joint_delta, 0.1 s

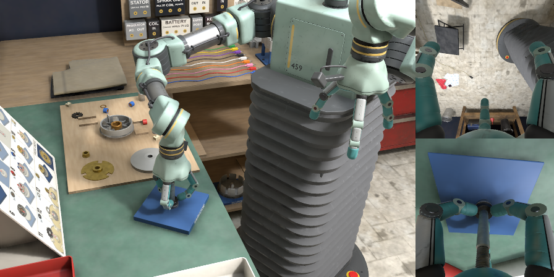R joints 79 23 -91 86 -131 101 125, 534 -97 811, 0 0 -100, 4 100 0, 23, tips 0 -21 132, 16 9 132, -16 9 133. L joints 127 53 -98 111 -107 128 -76, 401 273 1133, 0 0 -100, 0 -100 0, 142, tips 0 82 147, 71 -41 147, -71 -41 147. Torso joints 330. Base. Camera 1159 589 1601, -62 -57 -54, -68 73 2

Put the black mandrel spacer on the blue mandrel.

R500500500499500500500486t500507496i492496496m508494494
